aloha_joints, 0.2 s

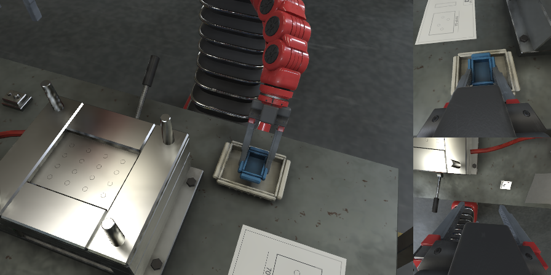R joints 56 34 -30 4 11 -37 7, 662 -264 298, 0 0 -100, 0 -100 0, 80. L joints 38 2 -25 22 -21 -20 -43, 676 232 37, 70 0 -71, 0 -100 0, 44. Torso joints 813. Camera 1066 252 670, -55 -18 -82, -33 94 1
[0.656, 0.034, -0.439, 0.385, -0.365, -0.346, -0.754, 0.55, 0.975, 0.593, -0.523, 0.063, 0.194, -0.640, 0.131, 1.00, 0.813]

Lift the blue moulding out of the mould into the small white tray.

[0.670, 0.032, -0.431, 0.377, -0.346, -0.335, -0.758, 0.48, 0.975, 0.593, -0.523, 0.063, 0.194, -0.640, 0.131, 1.00, 0.813]
